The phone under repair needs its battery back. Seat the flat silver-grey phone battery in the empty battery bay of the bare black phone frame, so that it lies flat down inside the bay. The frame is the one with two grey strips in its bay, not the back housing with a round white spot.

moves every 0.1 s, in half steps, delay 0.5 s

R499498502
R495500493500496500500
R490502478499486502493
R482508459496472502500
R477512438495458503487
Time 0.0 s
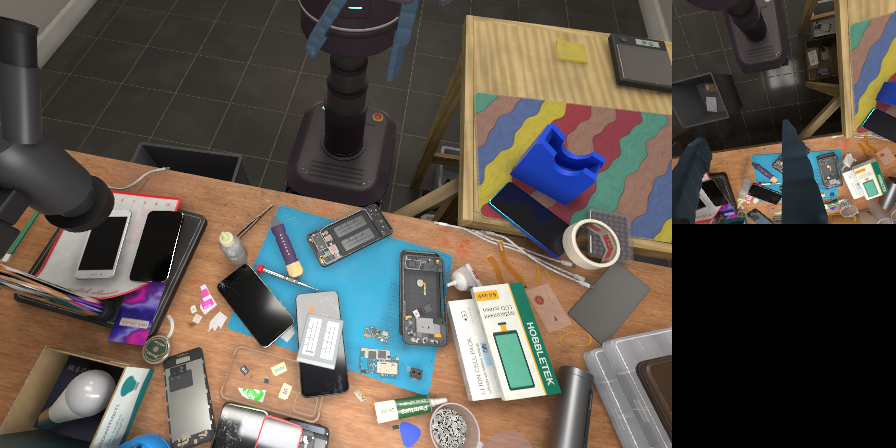C564 R525605369500600501597500477116e522476400

R471516426493444505500
R471516420492434506492
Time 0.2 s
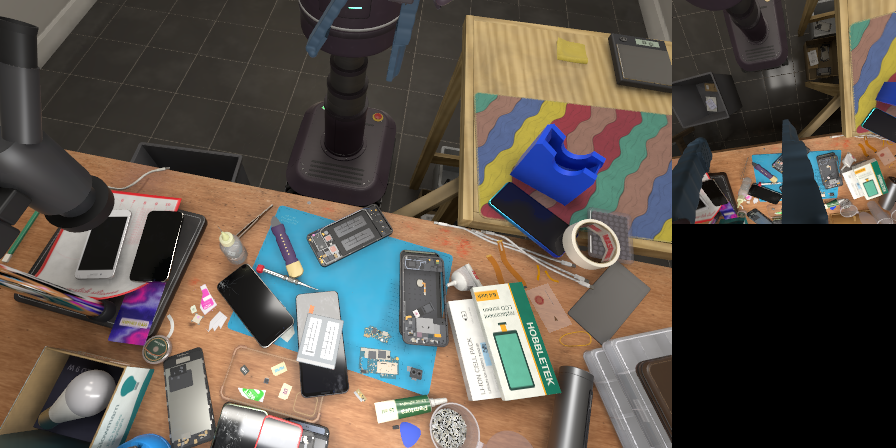C564 R525605369500600501597500477116e522476400

R471516423491430508500
R473514427489426509493
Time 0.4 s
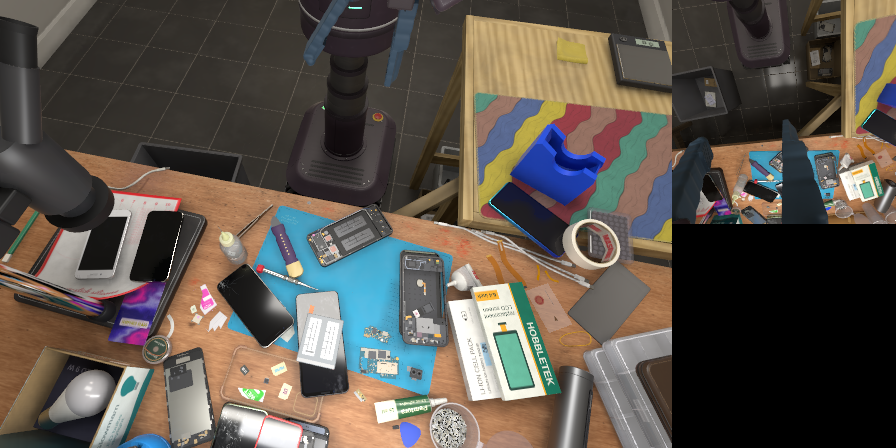C564 R524606365500600501599500485110e521477398

R473512433491426511500
R475512437491428513500
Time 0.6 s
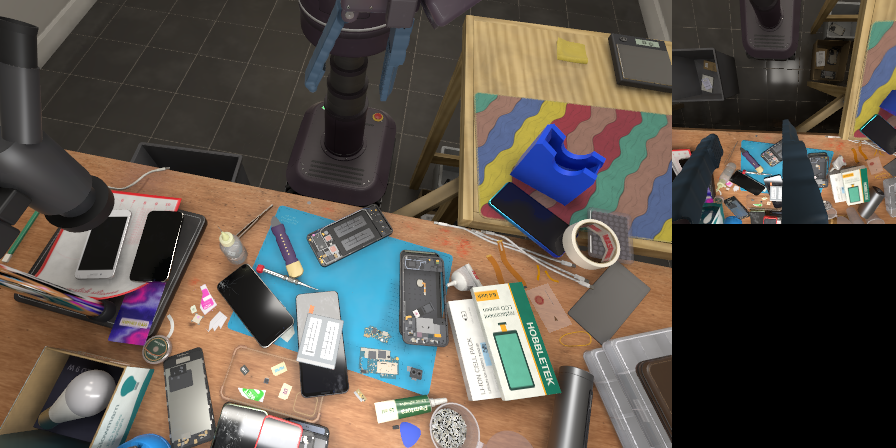C564 R521608358499600499600501503102e518479394

R475510434491428513500
R477512438493426515493
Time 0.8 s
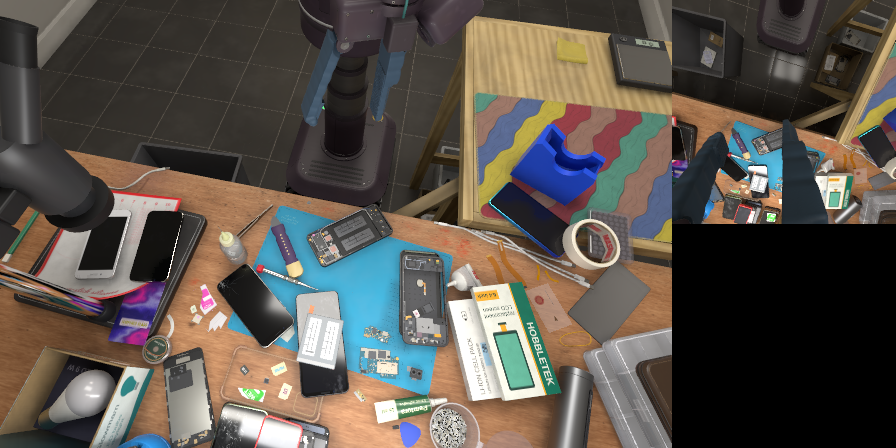C564 R518610349497600497596503529094e515483389

R476512435491426516500
R478510437493426518492
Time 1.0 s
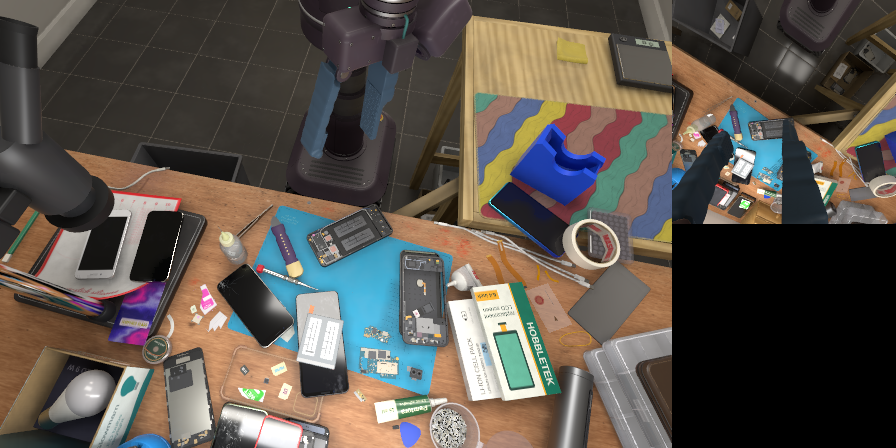C564 R515612341496600494584507554087e513487385

R479508438494428519500
R476510435493428520500
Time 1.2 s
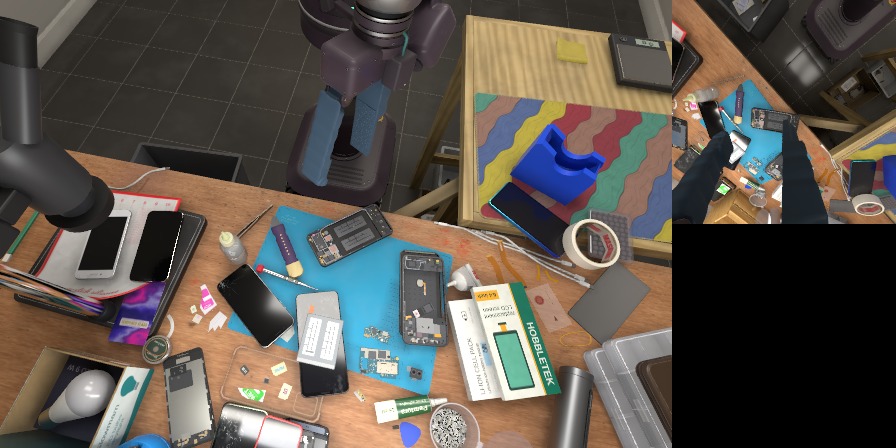C564 R512614334494599490566512574087e511490382

R476512435495430522500
R476510432495428522500
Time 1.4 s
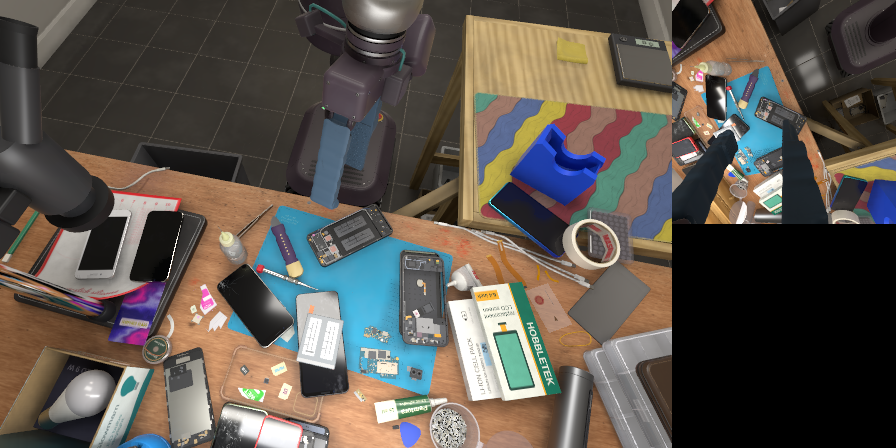C564 R509616327492599487542515590080e510494380

R478516434496428523500
R475514431496430526500
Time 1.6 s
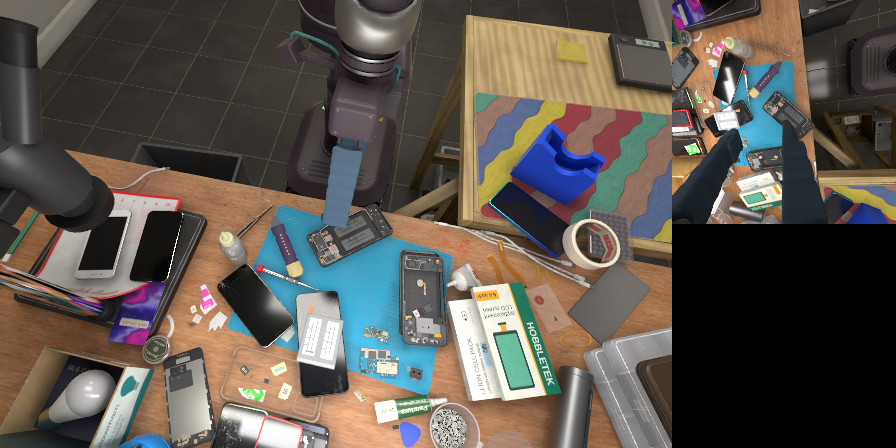C564 R507617322491598485522517596071e510498377

R473518430496430526500
R471522426496430526500
